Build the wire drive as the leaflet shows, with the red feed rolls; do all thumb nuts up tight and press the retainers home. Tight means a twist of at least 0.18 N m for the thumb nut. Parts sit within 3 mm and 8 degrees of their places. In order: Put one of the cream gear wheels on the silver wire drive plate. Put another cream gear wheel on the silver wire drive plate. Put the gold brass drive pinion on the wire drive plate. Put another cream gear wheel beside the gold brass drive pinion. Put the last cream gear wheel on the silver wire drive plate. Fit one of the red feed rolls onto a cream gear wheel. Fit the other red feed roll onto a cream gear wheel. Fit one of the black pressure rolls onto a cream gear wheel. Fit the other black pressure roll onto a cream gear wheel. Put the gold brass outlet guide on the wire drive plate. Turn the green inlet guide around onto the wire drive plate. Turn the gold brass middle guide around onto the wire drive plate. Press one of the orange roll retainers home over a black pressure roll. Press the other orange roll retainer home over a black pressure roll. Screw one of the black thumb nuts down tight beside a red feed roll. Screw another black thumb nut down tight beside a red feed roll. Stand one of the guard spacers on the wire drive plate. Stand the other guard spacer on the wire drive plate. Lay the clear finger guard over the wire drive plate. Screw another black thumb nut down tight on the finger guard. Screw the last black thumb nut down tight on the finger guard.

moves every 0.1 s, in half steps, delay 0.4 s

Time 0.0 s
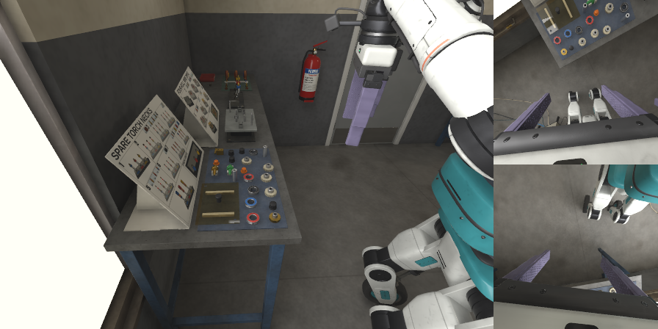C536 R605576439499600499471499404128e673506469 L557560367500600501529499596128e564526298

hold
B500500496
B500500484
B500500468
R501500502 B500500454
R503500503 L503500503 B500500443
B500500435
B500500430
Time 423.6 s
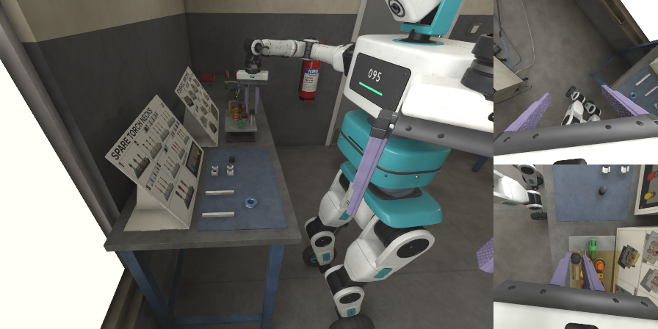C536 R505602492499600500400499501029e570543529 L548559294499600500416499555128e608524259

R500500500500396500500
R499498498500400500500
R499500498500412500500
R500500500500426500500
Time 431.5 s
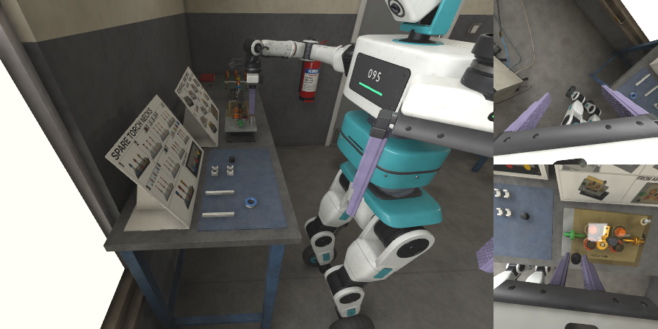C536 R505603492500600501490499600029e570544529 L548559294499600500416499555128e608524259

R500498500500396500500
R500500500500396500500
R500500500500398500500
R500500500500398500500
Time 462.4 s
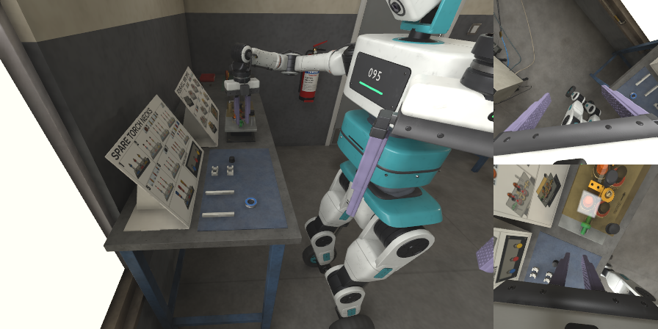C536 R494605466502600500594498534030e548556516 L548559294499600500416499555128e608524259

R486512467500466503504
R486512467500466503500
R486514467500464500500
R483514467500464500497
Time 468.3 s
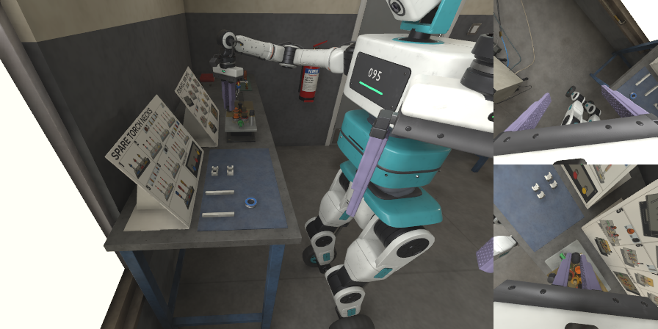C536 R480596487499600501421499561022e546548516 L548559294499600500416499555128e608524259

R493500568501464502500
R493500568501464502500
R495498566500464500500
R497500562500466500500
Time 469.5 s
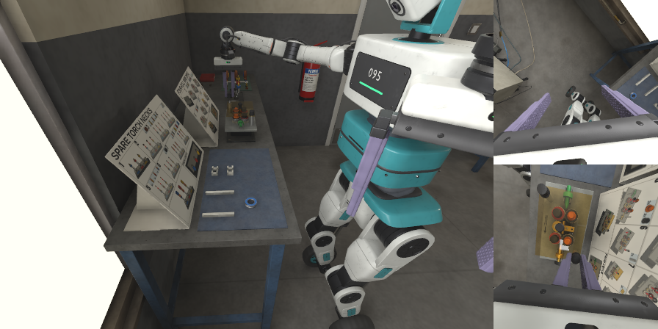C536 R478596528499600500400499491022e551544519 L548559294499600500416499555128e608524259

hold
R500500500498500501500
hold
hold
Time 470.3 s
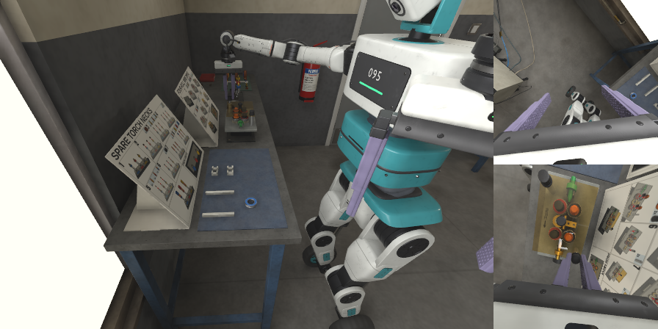C536 R478600530499600500401499487022e551545519 L548559294499600500416499555128e608524259

R500504500
R500504500
R500506500
R500506500
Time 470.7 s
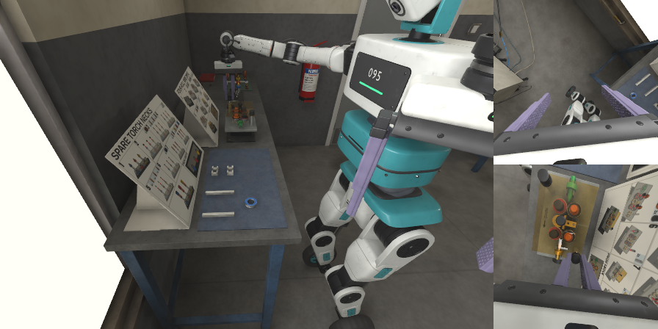C536 R477600530499600500401499486022e550545519 L548559294499600500416499555128e608524259

R500504500
R500504500
R500504500
hold
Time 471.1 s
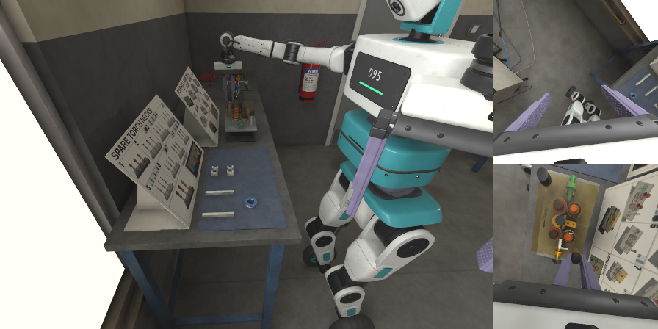C536 R477601530499600500401499486022e551546519 L548559294499600500416499555128e608524259

R498502501
hold
hold
R500502500500514500500
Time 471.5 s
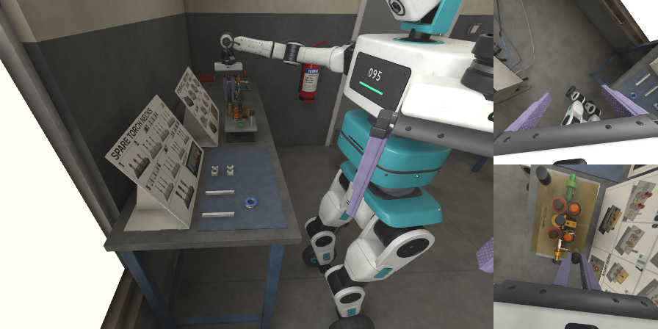C536 R477602530499600500401499487022e551546520 L548559294499600500416499555128e608524259

R500502500500534500500
R500502500500554500500
R500502500500572500500
R500502500500586500500
R500504500500594500500
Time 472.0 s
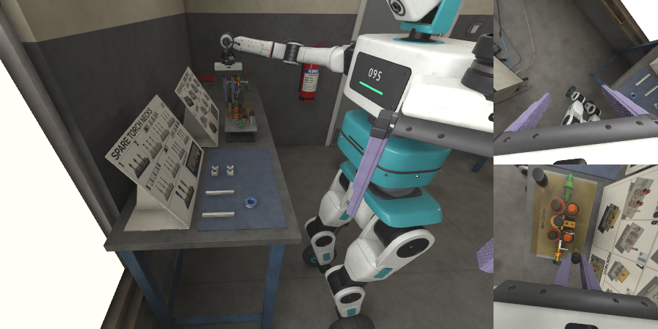C536 R477602530499600500400499494022e551546519 L548559294499600500416499555128e608524259

R500502500500598500500
R500502500500598500500
R500502500500598500500
R499502498500598500500
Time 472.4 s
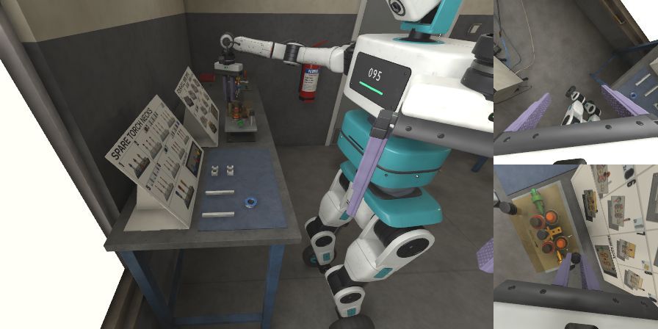C536 R477602530499600501413499549022e551546519 L548559294499600500416499555128e608524259

R499502498500598500500
R500502500500598500500
R500502500500600500500
R500502500500600500500
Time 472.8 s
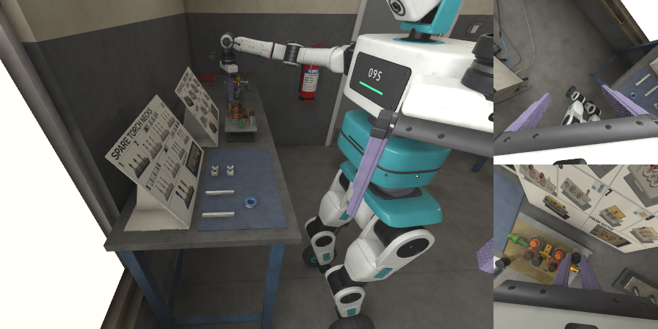C536 R477602530500600501468499595022e551547519 L548559294499600500416499555128e608524259

R500502500500598500500
R500502500500598500500e501496502
R500502500500598500500
R500502500500598500500
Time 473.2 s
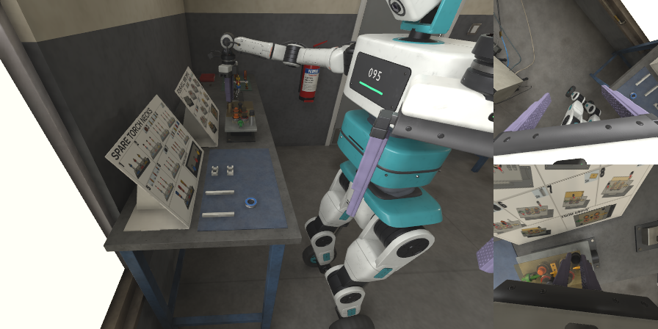C536 R477602530501600501541499591022e551548519 L548559294499600500416499555128e608524259

R500502500500600500500
R500502500500600500500
R500502500500598500500
R500502500500598500500
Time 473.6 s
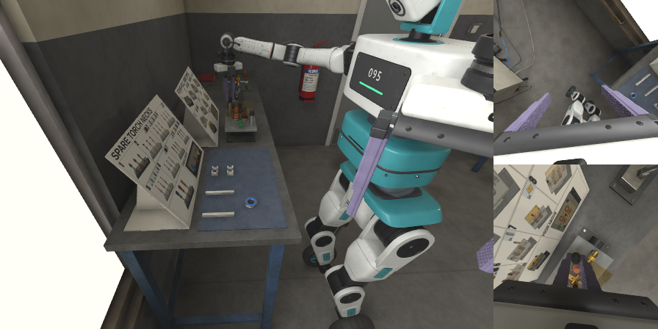C536 R477602530501600501592499540022e551547519 L548559294499600500416499555128e608524259

R498502501500600500500
R498502501500598500500
R498502501500586500500
R498502501500572500500
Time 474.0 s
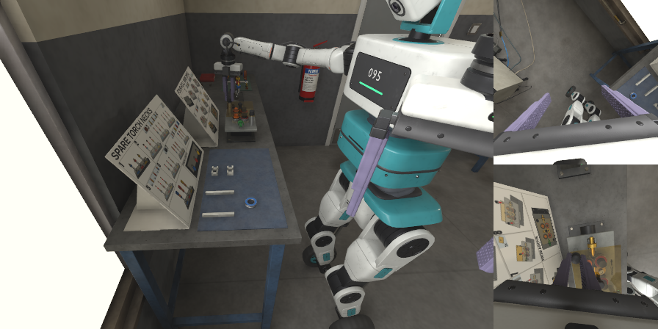C536 R477602530501600500594499467022e550548519 L548559294499600500416499555128e608524259

R498500501500554500500
R498500501500538500500
R500500500500520500500
hold
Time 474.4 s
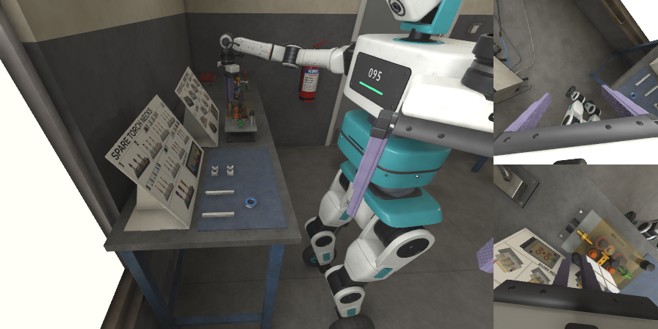C536 R477602530501600499553499415022e550549519 L548559294499600500416499555128e608524259

hold
R500500500500500500500
R500500500500500500515
R500498500500500500507
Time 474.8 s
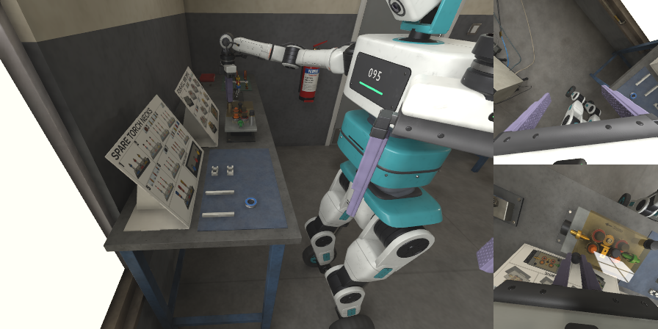C536 R477603530501600499531499405022e550549518 L548559294499600500416499555128e608524259

hold
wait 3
R500502500500498500500
R500502500500484500500
R500500500500468500500
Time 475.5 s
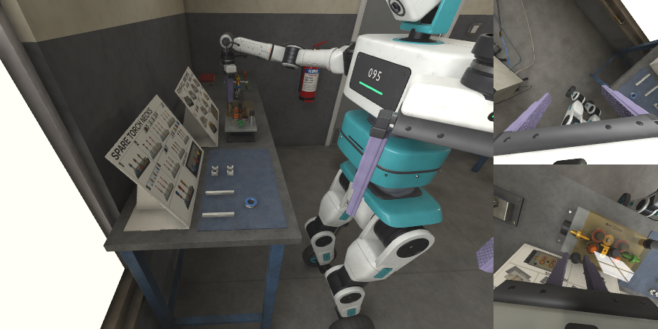C536 R477602530500600499531499405030e550549519 L548559294499600500416499555128e608524259

R500500500500448500500
R500500500500428500500
R500500500500412500500
R500500500500402500500
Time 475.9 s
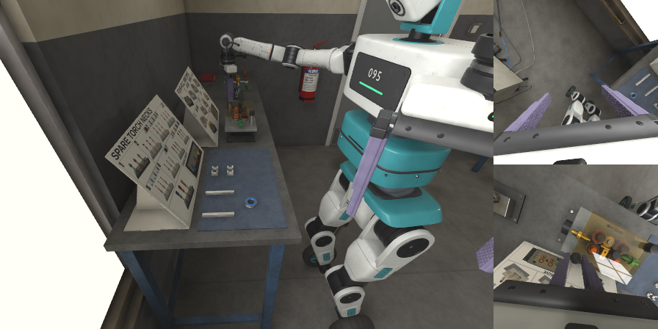C536 R477602530501600499539499408029e550549519 L548559294499600500416499555128e608524259

R500500500500396500500
R500500500500396500500
R500500500500396500500
R500500500498396501500
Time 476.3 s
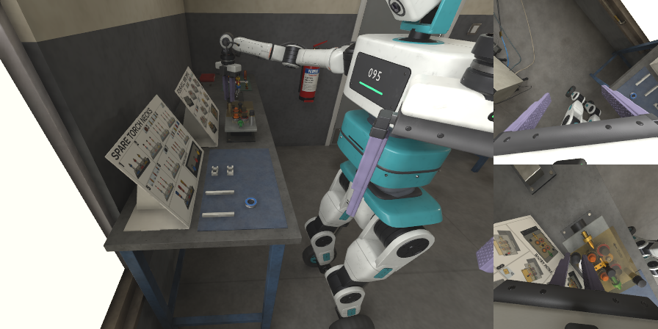C536 R477602530501600499582498443029e550549519 L548559294499600500416499555128e608524259

R500500500498396501500
R501500502500396500500
R501500502500396500500
R500500500500396500500
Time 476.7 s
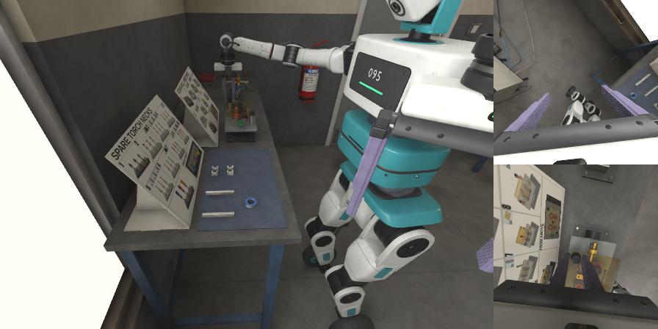C536 R477602530502600500598498518029e550548519 L548559294499600500416499555128e608524259

R498500501500396500500
R500498500500396500500
R500500500500396500500
R500500500500396500500
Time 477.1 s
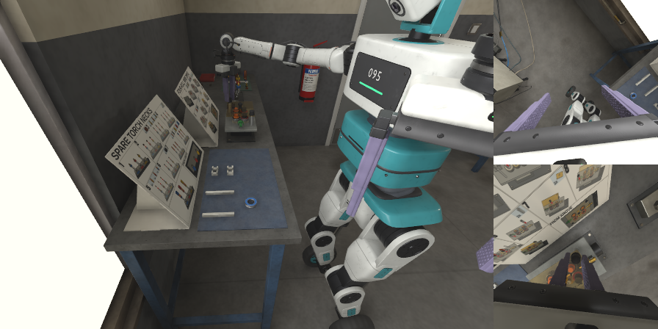C536 R477602530501600501557499582029e550548519 L548559294499600500416499555128e608524259

R500500500498396501500
R500500500498396501500
R500500500500396500500
R500500500500396500500
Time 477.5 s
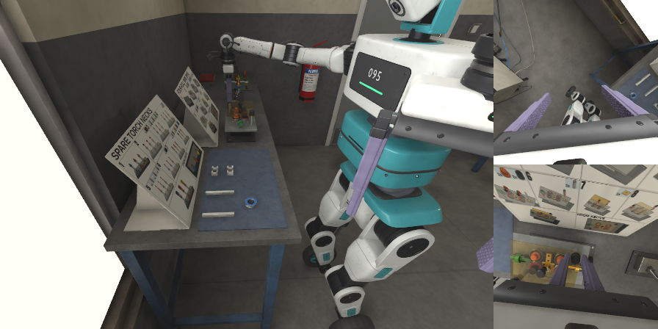C536 R477602530500600502482499598029e550547519 L548559294499600500416499555128e608524259

R499500498500396500500
R500500500500396500500
R500500500500394500500
R498500501500396500500
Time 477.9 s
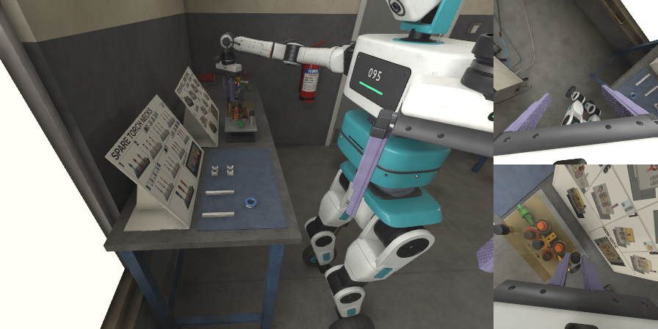C536 R477602530499600501418499557029e551547519 L548559294499600500416499555128e608524259

R500500500500396500500
R499500498500398500500
R500500500500410500500
R500500500500426500500
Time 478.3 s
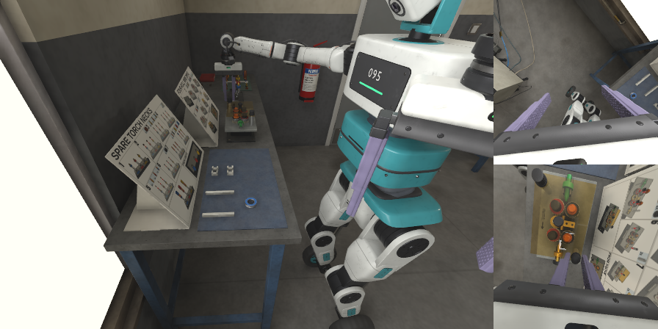C536 R477602530499600500402499482029e551546520 L548559294499600500416499555128e608524259

R500500500500446500500
R500500500500462500500
R500502500500480500500
hold
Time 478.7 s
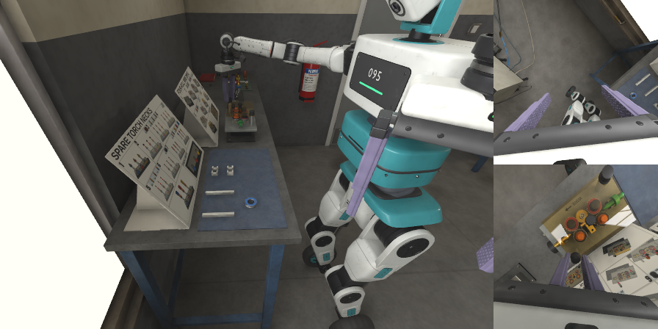C536 R477602530499600499437499422029e551546519 L548559294499600500416499555128e608524259

hold
R500500500500500500492
hold
hold
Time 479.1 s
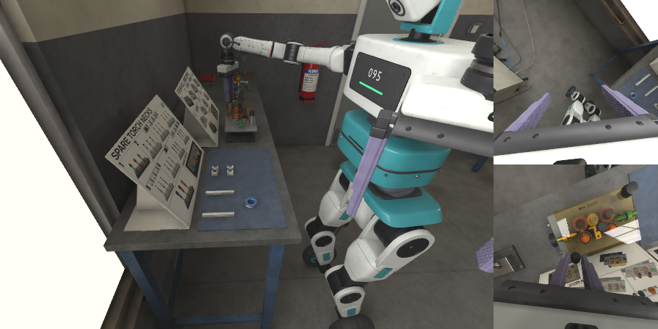C536 R477603530499600499458498409029e551546519 L548559294499600500416499555128e608524259

hold
hold
R502500499502500499492
hold
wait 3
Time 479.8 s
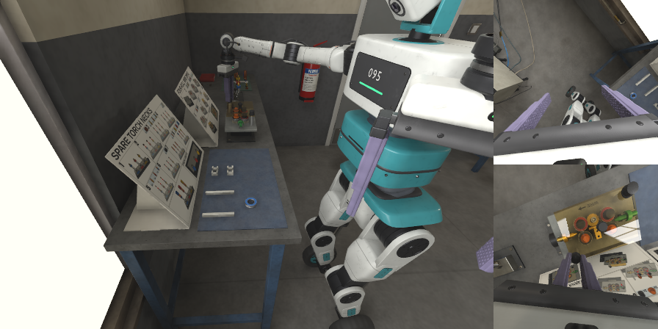C536 R477603530499600499458498409022e551546520 L548559294499600500416499555128e608524259

R500500500500516500500
R502502499500534500500
R502500499500554500500
R502500499500572500500
R502500499500588500500
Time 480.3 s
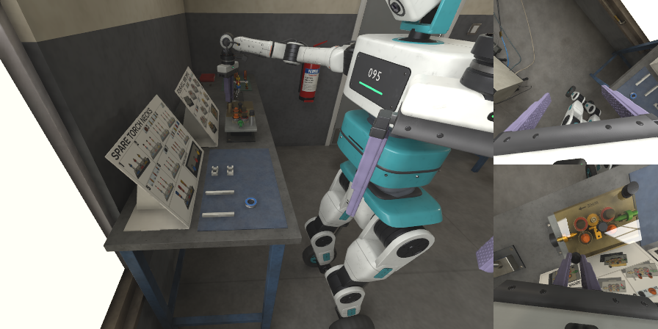C536 R477603530499600499457499410022e551546520 L548559294499600500416499555128e608524259

R502502499500600500500
R502502499500604500500
R500502497500604500500
R500502497500604500500
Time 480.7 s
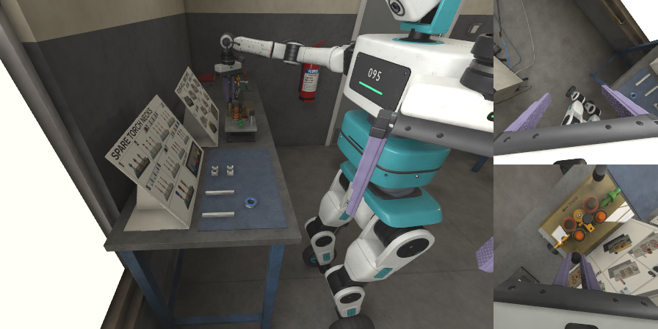C536 R477603530499600500421499438022e551546520 L548559294499600500416499555128e608524259

R499502498500604500500
R499502498500604500500
R499502498500604500500e500496500
R499502498500604500500
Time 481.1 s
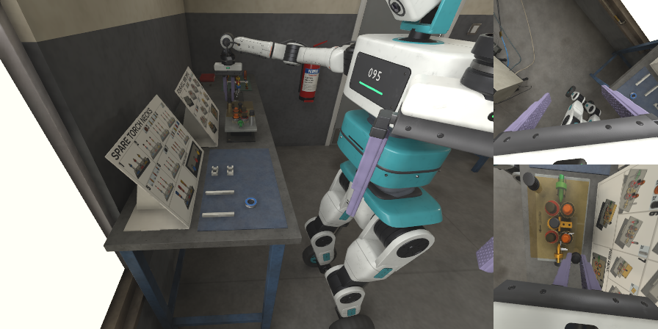C536 R478603530499600501401499511022e551546519 L548559294499600500416499555128e608524259

R499500498500604500500
R499500498500604500500
R497500500500606500500
R498500501500606500500
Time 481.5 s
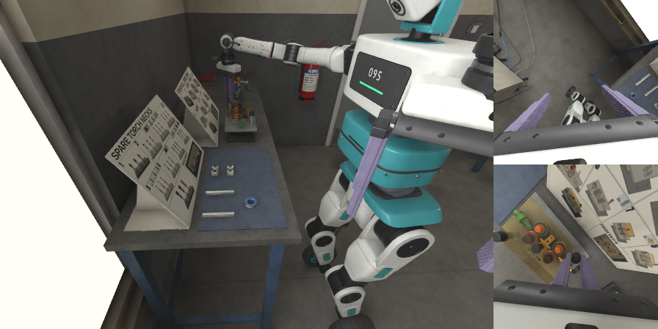C536 R478603530500600501437499578022e551547519 L548559294499600500417499555128e608524259

R498500501501604502500
R498500501501604502500
R498500501500604500500
R498500501500604500500
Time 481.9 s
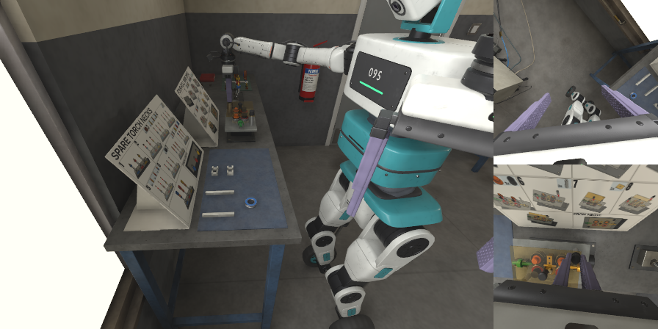C536 R477603530501600501511499599022e550547519 L548559294499600500416499555128e608524259

R498500501501604502500
R498500501501604502500
R500500503500606500500
R500500503500606500500
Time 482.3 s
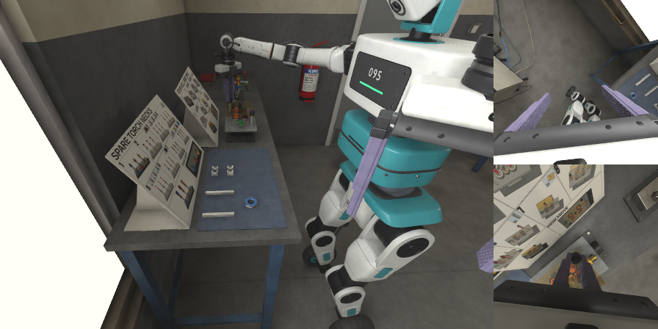C536 R477603530502600500578499563022e550548519 L548559294499600500416499555128e608524259

R500500503500604500500
R501500502500604500500
R501500502500602500500
R501500502500590500500
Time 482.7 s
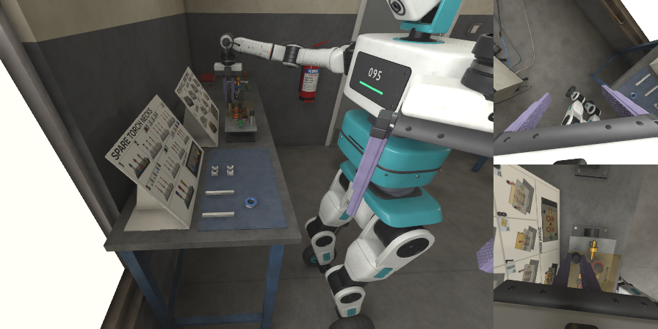C536 R477603530501600499599499489022e550548519 L548559294499600500416499555128e608524259

R501500502502574499500
R501500502500556500500
R501500502500538500500
R501500502502520499500
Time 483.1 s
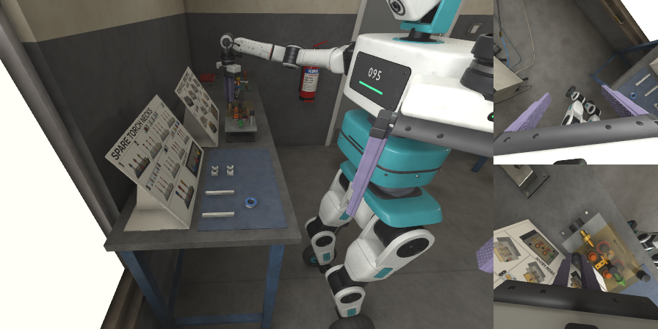C536 R477603530500600499564499423022e550549519 L548559294499600500416499555128e608524259

hold
hold
hold
R501498502500500500515
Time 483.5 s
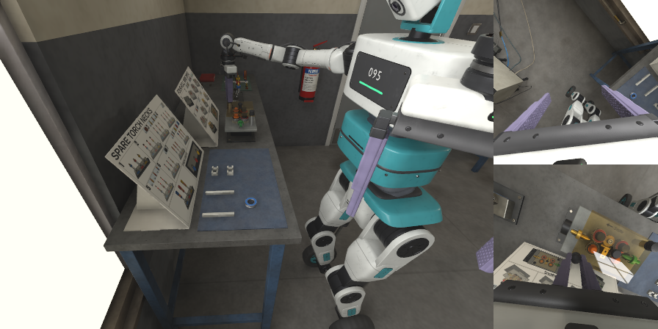C536 R477603530500600499532499405022e550550519 L548559294499600500416499555128e608524259

R501498502500500500507
hold
hold
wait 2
R500500500500496500500
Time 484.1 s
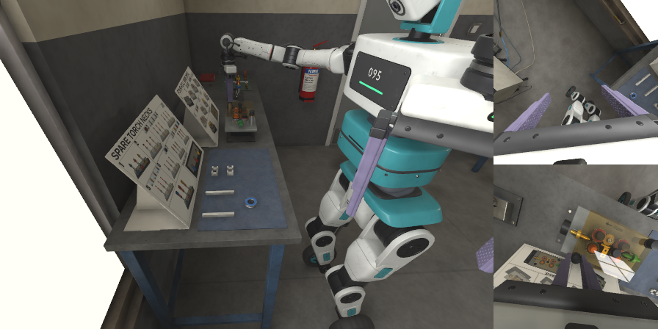C536 R477603531500600499530499405034e550550519 L548559294499600500416499555128e608524259

R500500500500484500500
R502502499500468500500
R502500499500446500500
R500500500500428500500
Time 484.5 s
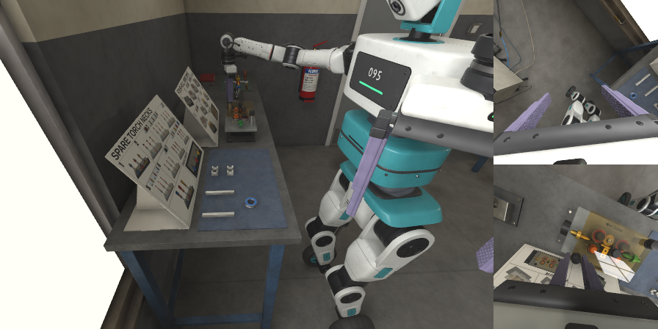C536 R477603531500600499530499405029e550549519 L548559294499600500416499555128e608524259

R497500500500412500500
R499500498500402500500
R499498498500398500500
R500500500500396500500
